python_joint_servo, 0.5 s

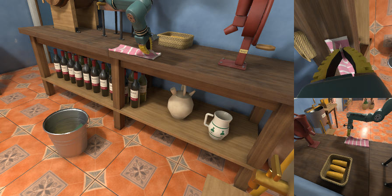R joints -16 -4 22 72 34 -98 -12, 292 169 742, -30 50 -82, 41 -70 -58, 2. Torso joints 418. Base. Camera 1064 -292 980, -73 45 -51, 49 87 7
arm.servo_j([-0.285, -0.073, 0.389, 1.249, 0.601, -1.712, -0.207])
arm.gripper.move(0.002)
torso.move(0.418)
base.move(0.000, 0.000, 0.000)

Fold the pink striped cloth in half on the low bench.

arm.servo_j([-0.272, -0.060, 0.380, 1.233, 0.609, -1.703, -0.223])
arm.gripper.move(0.005)
